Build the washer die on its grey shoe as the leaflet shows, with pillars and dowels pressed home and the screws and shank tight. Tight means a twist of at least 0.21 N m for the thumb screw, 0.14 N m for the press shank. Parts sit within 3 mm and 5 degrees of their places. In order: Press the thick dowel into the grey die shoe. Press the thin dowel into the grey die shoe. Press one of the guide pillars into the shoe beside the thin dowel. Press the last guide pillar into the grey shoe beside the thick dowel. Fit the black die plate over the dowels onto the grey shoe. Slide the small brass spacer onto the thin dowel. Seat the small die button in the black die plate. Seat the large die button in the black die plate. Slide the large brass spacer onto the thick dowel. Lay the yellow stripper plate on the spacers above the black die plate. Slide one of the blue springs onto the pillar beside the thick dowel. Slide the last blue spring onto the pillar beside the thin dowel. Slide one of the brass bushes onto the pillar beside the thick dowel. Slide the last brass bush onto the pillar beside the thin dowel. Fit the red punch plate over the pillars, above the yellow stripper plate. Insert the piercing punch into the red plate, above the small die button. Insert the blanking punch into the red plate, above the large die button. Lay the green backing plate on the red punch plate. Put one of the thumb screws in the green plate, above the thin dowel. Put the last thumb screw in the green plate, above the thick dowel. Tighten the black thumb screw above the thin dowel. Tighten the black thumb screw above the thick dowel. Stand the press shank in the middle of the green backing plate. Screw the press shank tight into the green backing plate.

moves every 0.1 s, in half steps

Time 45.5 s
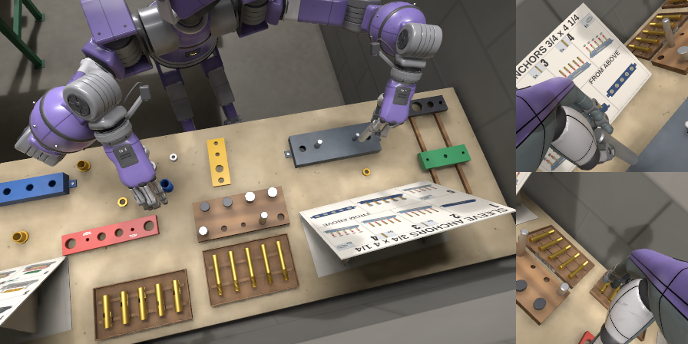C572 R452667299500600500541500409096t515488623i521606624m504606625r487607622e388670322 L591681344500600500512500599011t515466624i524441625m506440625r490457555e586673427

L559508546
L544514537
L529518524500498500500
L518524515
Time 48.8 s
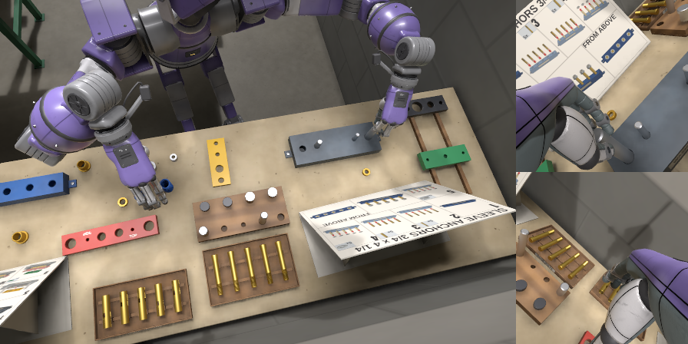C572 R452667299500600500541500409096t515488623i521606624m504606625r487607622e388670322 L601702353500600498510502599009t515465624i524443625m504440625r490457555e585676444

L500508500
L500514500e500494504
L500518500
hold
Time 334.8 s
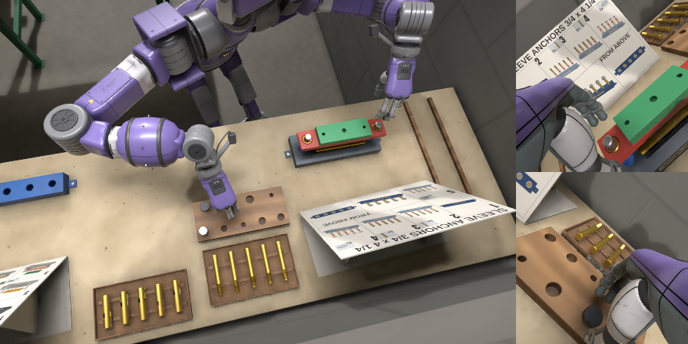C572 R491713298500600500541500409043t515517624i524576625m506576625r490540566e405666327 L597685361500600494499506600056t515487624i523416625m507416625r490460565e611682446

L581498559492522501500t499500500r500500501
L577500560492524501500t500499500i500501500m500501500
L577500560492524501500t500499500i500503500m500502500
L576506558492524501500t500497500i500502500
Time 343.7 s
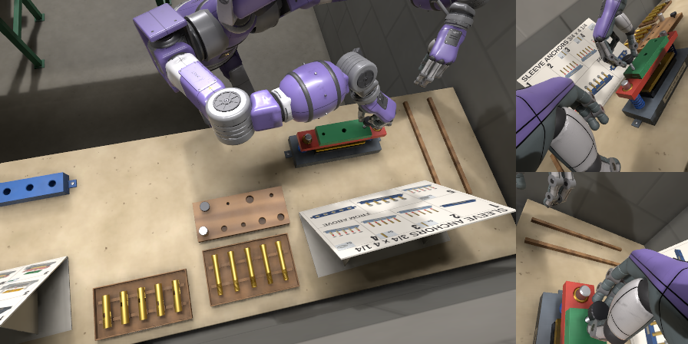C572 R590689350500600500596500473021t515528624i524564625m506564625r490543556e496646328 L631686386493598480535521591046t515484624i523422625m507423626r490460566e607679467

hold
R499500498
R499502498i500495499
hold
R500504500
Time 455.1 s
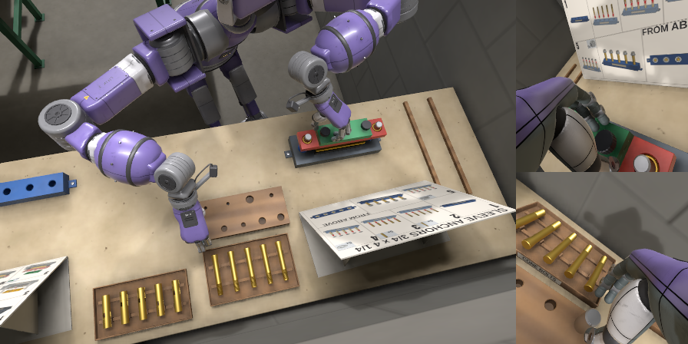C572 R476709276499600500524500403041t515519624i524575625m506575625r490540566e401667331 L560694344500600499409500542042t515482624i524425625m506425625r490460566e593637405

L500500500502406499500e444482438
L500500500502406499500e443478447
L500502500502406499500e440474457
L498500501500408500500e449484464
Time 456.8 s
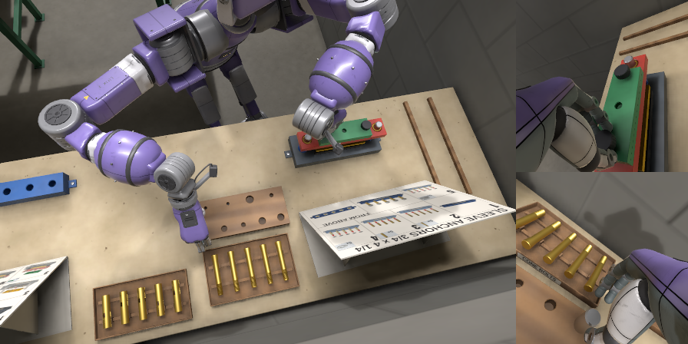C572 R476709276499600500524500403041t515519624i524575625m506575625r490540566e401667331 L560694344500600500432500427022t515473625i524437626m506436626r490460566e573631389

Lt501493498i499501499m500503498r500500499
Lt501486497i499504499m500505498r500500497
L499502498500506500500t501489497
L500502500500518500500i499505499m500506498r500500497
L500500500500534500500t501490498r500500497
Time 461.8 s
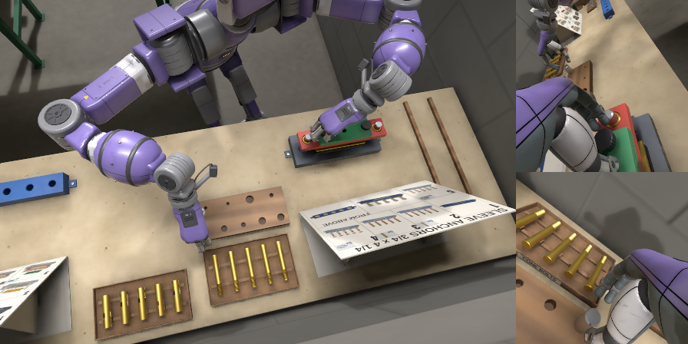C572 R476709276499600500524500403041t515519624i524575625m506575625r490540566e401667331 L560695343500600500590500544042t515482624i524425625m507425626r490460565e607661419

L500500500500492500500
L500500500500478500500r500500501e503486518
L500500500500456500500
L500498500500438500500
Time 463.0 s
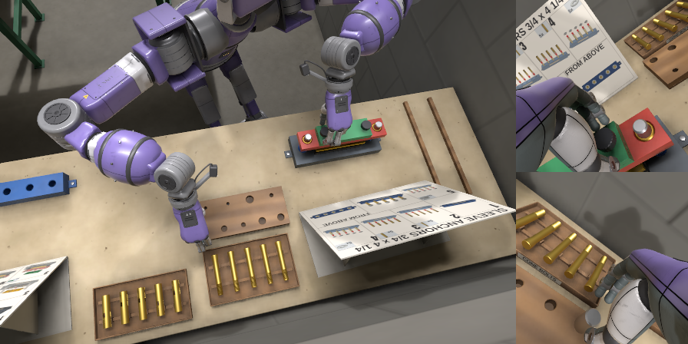C572 R476709276499600500524500403041t515519624i524575625m506575625r490540566e401666331 L560695344500600500470500595042t515482624i524425625m507425626r490459566e604644424

L499500498500406500500
L500500500502404499500
L500498500502404499500
L498500501502406499500e438462428
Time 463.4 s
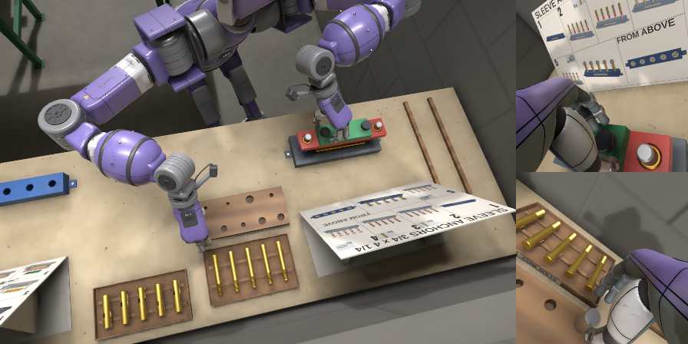C572 R476708276499600500524500403041t515519624i524575625m506575625r490540566e401667331 L560695344499600500418500557042t515482624i524425625m507425626r490459566e596639409

L498500501502406499500e438466434
L498500501501406497500e442482439
L498502501502406499500e444490445
L500502500502404499500e440476455
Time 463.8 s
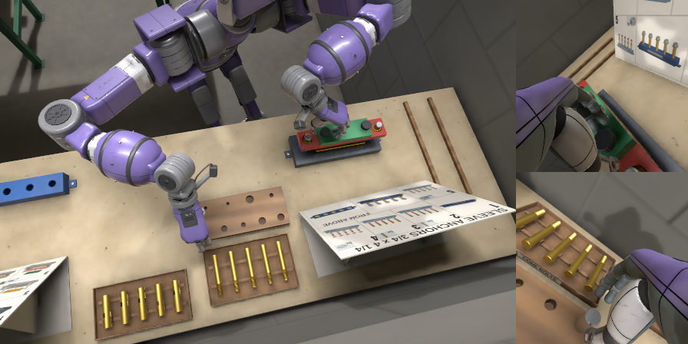C572 R476709276499600500524500403041t515519624i524575625m506575625r490540566e401667331 L560695344500600500400500493042t515482624i524425625m507425626r490459566e584634397

L499498498500410500500e448478465
L500498500500416500500e460492468
L500500500502430499500e468494478
L502500499502446499500e473492485
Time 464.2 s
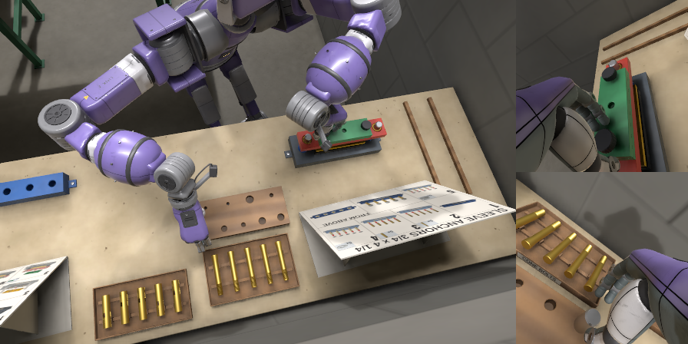C572 R476709276499600500524500403041t515519624i524575625m506575625r490540566e401667331 L560695344500600500418500443042t515482624i524425625m507425626r490459566e575631390

L500500500500466500500
L500500500500484500500
L500500500
hold
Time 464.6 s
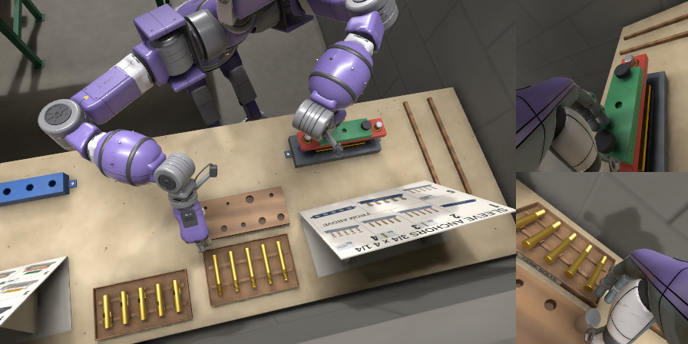C572 R476709276499600500524500403041t515519624i524575625m506575625r490540566e401667331 L560694344500600501433501426042t515482624i524425625m507425626r490459566e573631389

hold
Lt500494500i500505500m499506500
Lt500489500i500511500m499512500
Lt500488500i500512500m500513500
Lt500489500i500511500m500506500
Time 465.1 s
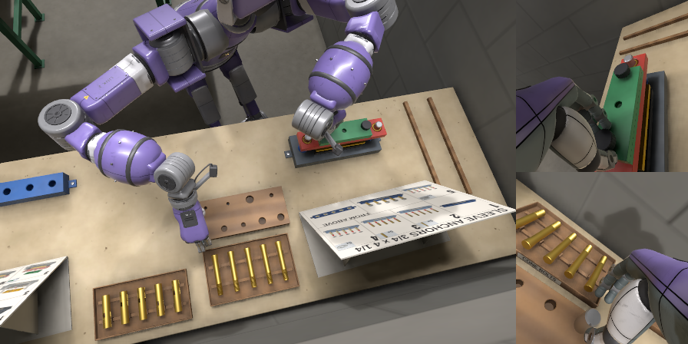C572 R476709276499600500524500403041t515519624i524575625m506575625r490540566e401667331 L560695344500600501432501426024t515473625i524434625m506435626r490459566e573631389

Lt500502500i500505500m500501499
Lt501496498i499502499m500504498r500500499
Lt501490497i498503498m500506497r500500497
Lt501488497m500506498
L500500500500506500500i499504498r500500497
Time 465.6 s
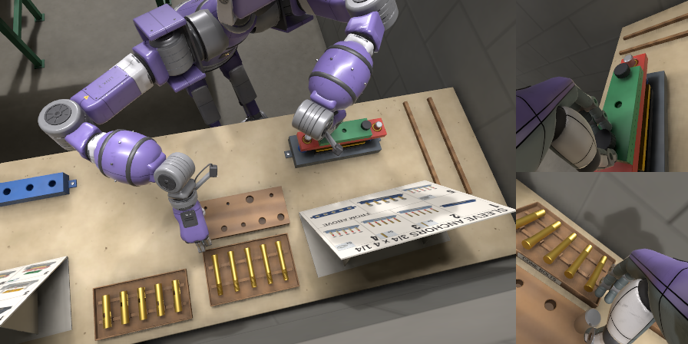C572 R476709276499600500524500403041t515519624i524575625m506575625r490540566e401667331 L560695344500600501432501426022t515473624i524436625m506436625r490459564e573631389

L500500500500518500500i500505499r500500497
L500500500500534500500t501490498m500506498r500500497
L500500500500548500500t500490498r500500497
L500500500498560501500
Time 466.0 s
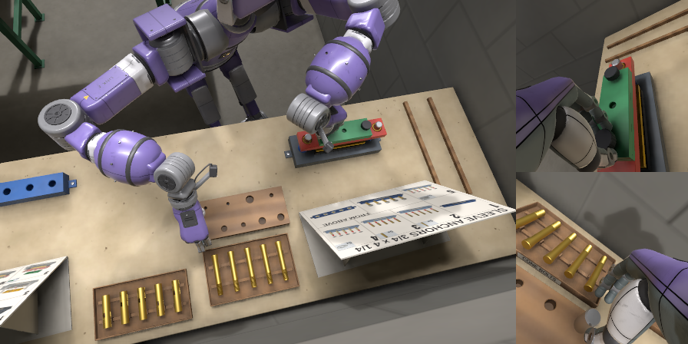C572 R476709276499600500524500403041t515519624i524575625m506575625r490540566e401667331 L560695344500600501421501439021t516472624i524436625m506436625r490459561e574630391

L502500499498568501500r500499497e521484531
L500500500500572500500
L500500500500572500500t500487496i499505498m500506498r500499498
L500500500500572500500t500486496i499506498m500507498r500499498
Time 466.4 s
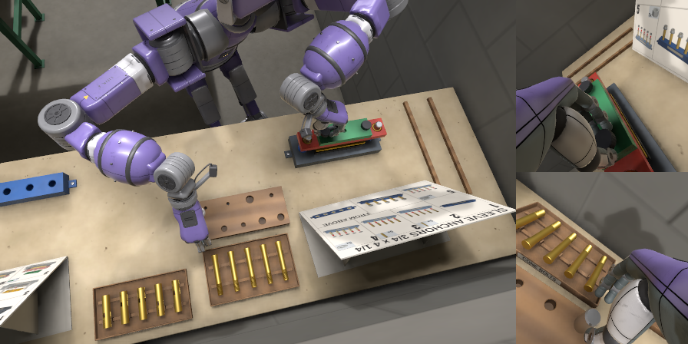C572 R476708276500600500524500403041t515519624i524575625m506575625r490540566e401667331 L560695344500600500401500483021t515472624i524436625m506436625r490458557e579628398

L501500502500570500500t500485496
L500500500500572500500r500499499e551522542
L500500500501570502500e560542539
L500500500501572502500t500488497i499505499e562550543
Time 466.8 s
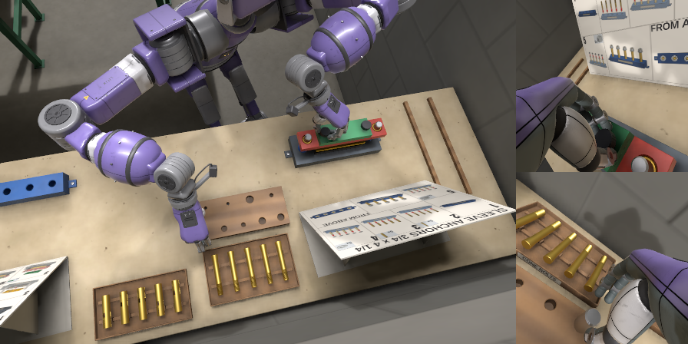C572 R476709276499600500524500403041t515519624i524575625m506575625r490540566e401667331 L560695344500600500408500540021t515472624i524436625m507436626r490457556e589632406

L500502500500572500500t500490498i499504499m499506498e559554546
L500500500500572500500e556556549
L500500500500572500500t500489497e549548554
L500502500501572502500t500488497i499505499e540538558
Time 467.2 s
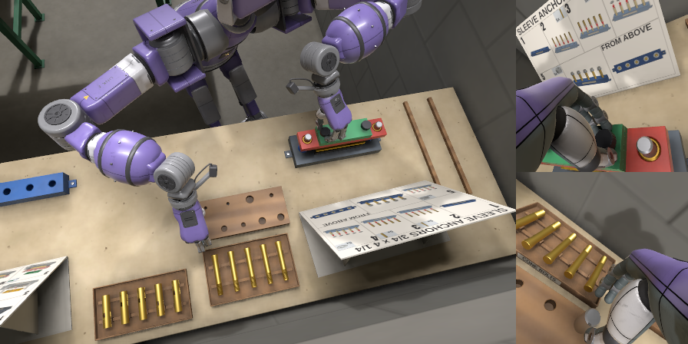C572 R476708276500600500524500403041t515519624i524575625m506575625r490540566e400667331 L560695344501600501435500576021t516472625i524436625m506436626r490457555e600642415

L500502500501574502500t499489497e533534558
L500500500501574502500t499488497
L500500500500574500500t499486496i499506498m500507497
L501500502498574501500
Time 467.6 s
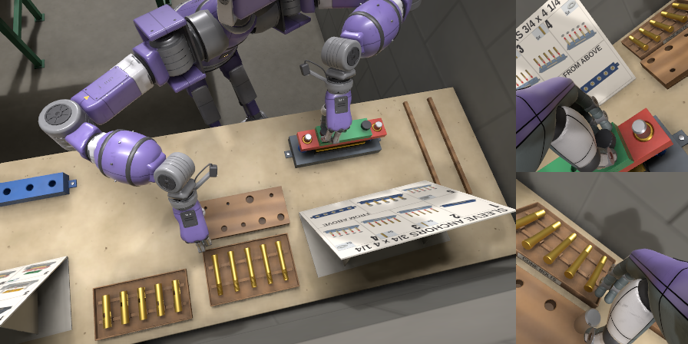C572 R476708276499600500524500403041t515519624i524575625m506575625r490540566e401667331 L560695343500600501481500598021t515472624i524436625m506436626r490457555e606649425

L500500500498574501500i499506498
L502500499501572502500e510524513
L502500499500572500500
L500500500500572500500
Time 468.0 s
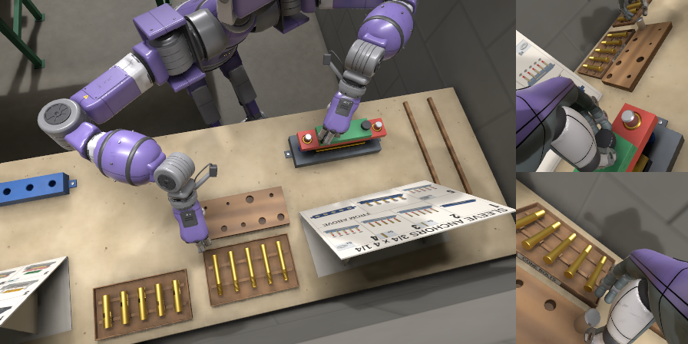C572 R476708276500600500524500403041t515519624i524575625m506575625r490540566e400666331 L560695343500600500539500592021t515472624i524436625m506436625r490457555e608655429

L500502500500572500500
L500500500500572500500
L500500500500568500500
L500500500502556499500
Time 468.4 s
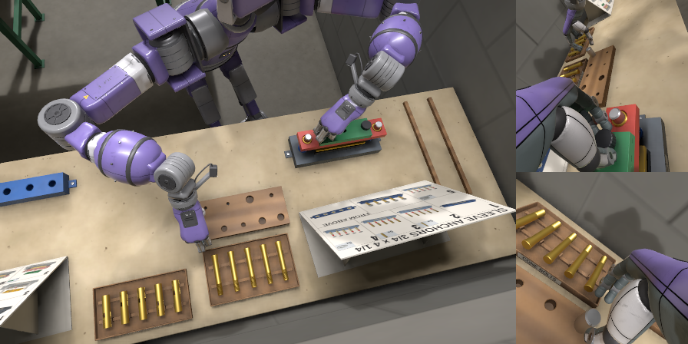C572 R476709276499600500524500403041t515519624i524575625m506575625r490540566e401667331 L560695344500600499578501563020t515472624i524436625m506436625r490457555e608661423

L500500500502544499500e493506471
L500500500500530500500e494500479
Lt499488497
Lt499490497i499504499m501505498
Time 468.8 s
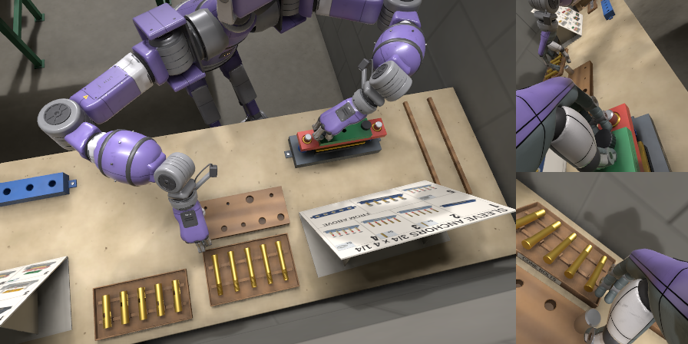C572 R476709276499600500524500403041t515519624i524575625m506575625r490540566e401666331 L560695344499600499590501544020t515472624i524436625m506436625r490457555e607662419

hold
hold
Lt499495499i500502499m500503499
Lt500499500i500501500m499500500
Lt500501500i500499500m499499500
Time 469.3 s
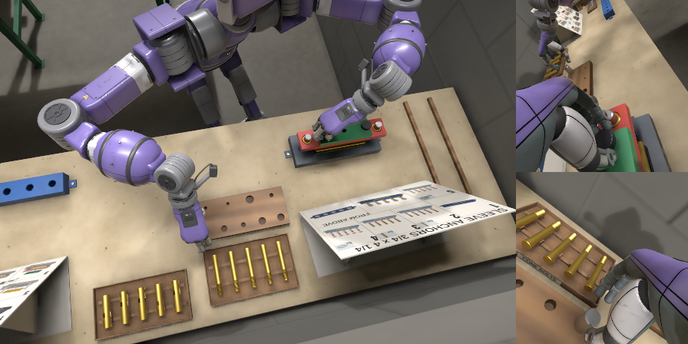C572 R476709276499600500524500403041t515519624i524575625m506575625r490540566e401666331 L560695344500600500590500544023t515473624i524436625m506435626r490457555e607662419

Lt500501500i500498500m500498500
Lt500502500i500498500m500498500
Lt500503500i500497500m500497500
Lt500508500i500492500m500492500r500501504
Li499492500m500492500r500501505
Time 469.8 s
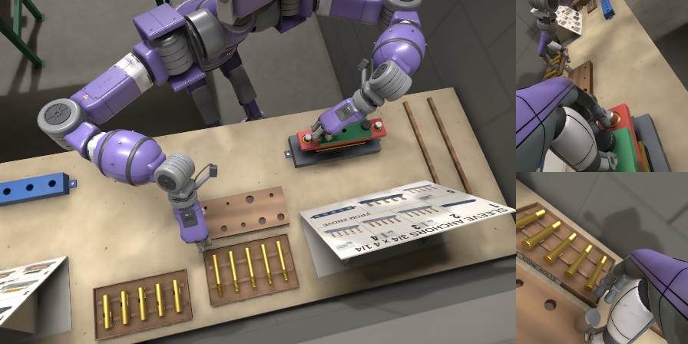C572 R476709276499600500524500403041t515519624i524575625m506575625r490540566e401666331 L560695344500600500590500544035t515479624i524429625m506429626r490458558e607662419

Lr500501506
Lr500501505
Li500499500r500501505
hold
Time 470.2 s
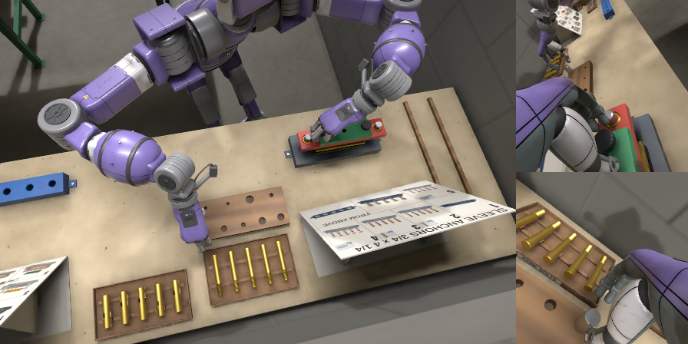C572 R476709276499600500524500403041t515519624i524575625m506575625r490540566e401666331 L560695344500600500590500544042t515482624i524425625m506425626r490459565e607662419

L500500500500492500500r500501502
L500500500500478500500
L500500500500458500500
L500500500500438500500
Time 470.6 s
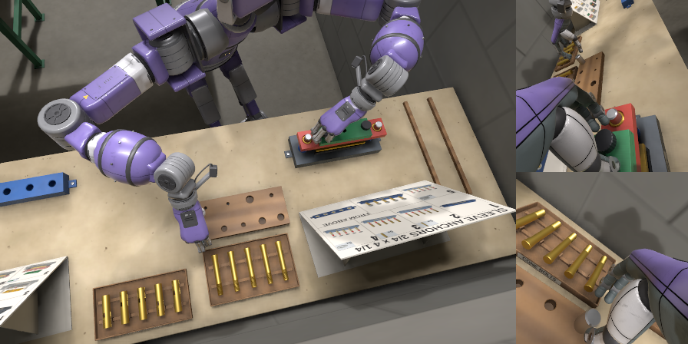C572 R476709276499600500524500403041t515519624i524575625m506575625r490540566e401666331 L560695343500600500578500562042t515482624i524425625m506425626r490460566e608661422

L500502500500422500500e506472543
L500500500500412500500e501462536
L498498501500408500500e496458523
L498498501500406500500e491458505
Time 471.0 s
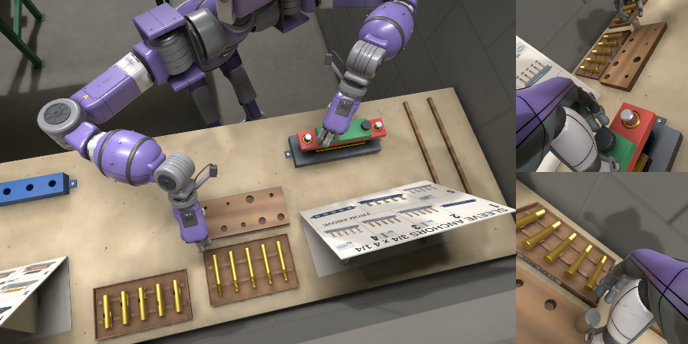C572 R476709276499600500524500403041t515519624i524575625m506575625r490540566e400666331 L560695344500600500528499596042t515482624i524425625m506425626r490460566e608654429

L500500500500406500500e486458486
L499500498498406501500e479458467
L499500498500406500500e472456451
L499500498500406500500e465456437
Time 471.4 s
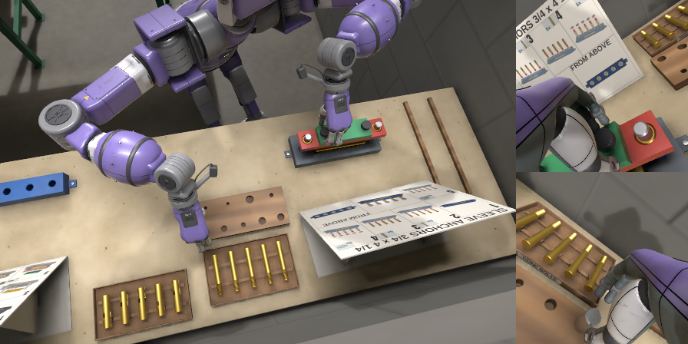C572 R476709276499600500524500403041t515519624i524575625m506575625r490540566e401667331 L560695344500600500470500595042t515482624i524425625m506425626r490460566e604646423

L499498498500406500500e457456429
L500500500500404500500e451460423
L500500500502404499500e446468422
L500502500502404499500e442476424
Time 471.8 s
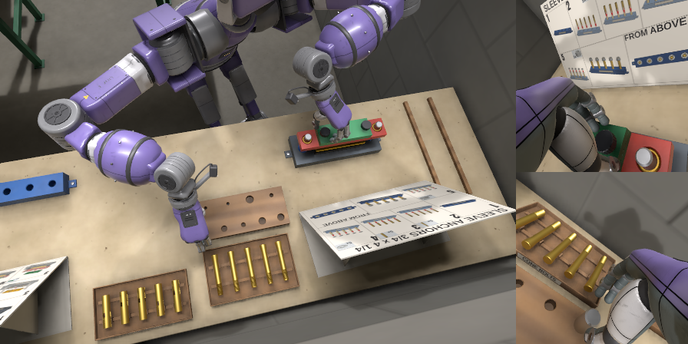C572 R476709276499600500524500403041t515519624i524575625m506575625r490540566e401667331 L560695343500600500413500549042t515482624i524425625m506425626r490460566e595638409

L498502501502404499500e445484429
L498498501502406499500e446488437
L498502501502406499500e441478448
L500502500502406499500e446484455
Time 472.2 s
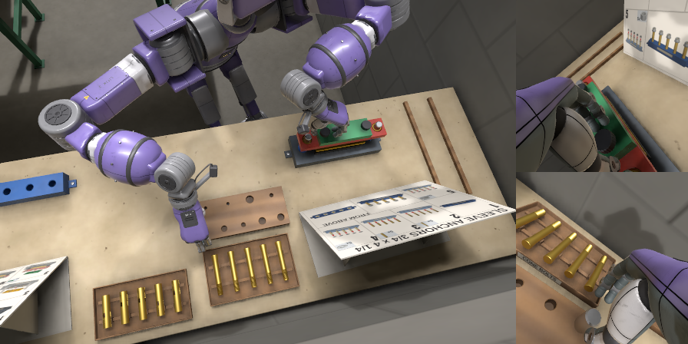C572 R476709276499600500524500403041t515519624i524575625m506575625r490540566e401667331 L560695344500600500401500484042t515482624i524425625m506425626r490460566e584634396

L500498500502412499500e451484463
L500500500502416499500e459490471
L500500500500430500500e466490479
L500502500500444500500e473490487
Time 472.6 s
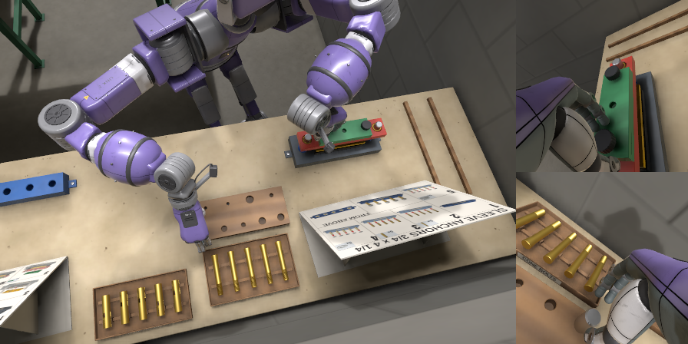C572 R476709276499600500524500403041t515519624i524575625m506575625r490540566e401667331 L560695344500600501425500434042t515482624i524425625m506425626r490460566e575632390

L500500500500466500500e481488495
hold
L500500500
hold
L500500500500500500500
L500500500
Lt500494500i500505500m500506500
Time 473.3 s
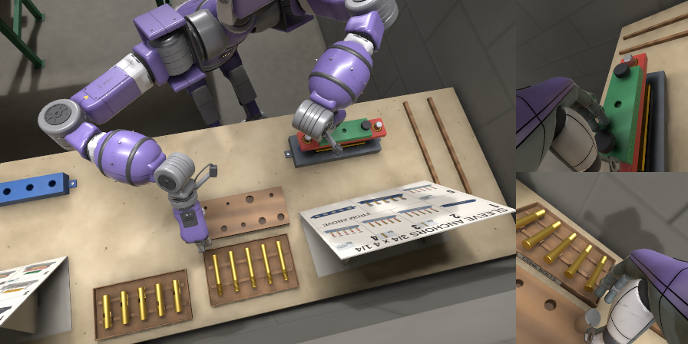C572 R476709276499600500524500403041t515519624i524575625m506575625r490540566e401667331 L560695344500600501432501426042t515482624i524425625m506425626r490460566e573630389

Lt500488500i500511500m500512500
Lt500488500i500512500m500513500
Lt500489500i500511500m500506499
Lt500501500i500505500m500501499
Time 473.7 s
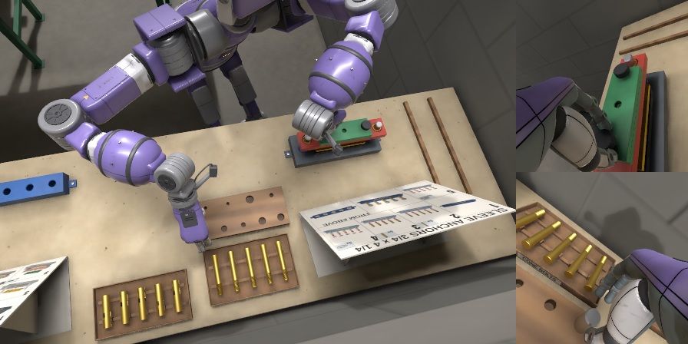C572 R476709276499600500524500403041t515519624i524575625m506575625r490540566e401667331 L560695344500600501432501427023t515473625i524436626m506435626r490460566e573630389

Lt500495498i499502499m500504498
Lt501489497i499503498m500507498r500500497
Lt501488497
L500500500500506500500i499505499m500507498r500500497
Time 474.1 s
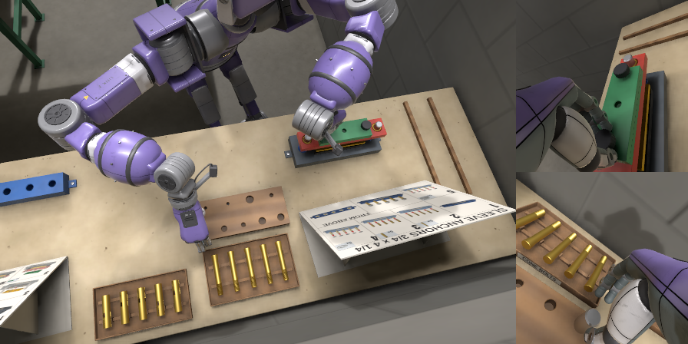C572 R476709276499600500524500403041t515519624i524575625m506575625r490540566e401667331 L560695344500600501432501427021t515472625i524436625m506436626r490460563e573630389

L500500500500518500500i499505499r500500497
L500500500500534500500t500488497r500500497
L500500500500548500500r500500497
L500500500500560500500r500499497
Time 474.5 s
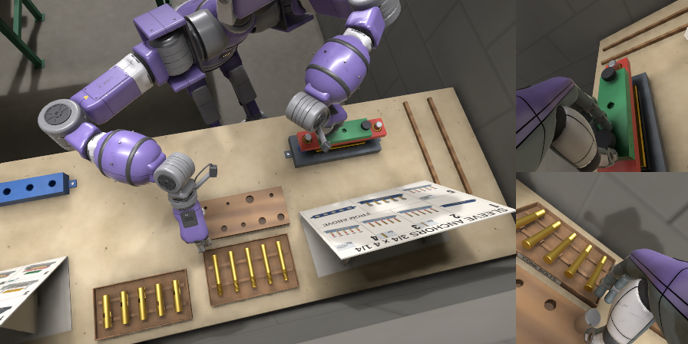C572 R476709276499600500524500403041t515519624i524575625m506575625r490540566e401667331 L560695344500600501415501447021t516472625i524437626m506437626r490460559e574629391

L500500500500568500500
L500500500498572501500t500487496i499506498m500507497r500499498e525486536
L500500500499572503500t500485496m500508497r500499498e528488539
L501500502500572500500i499507498e533492541
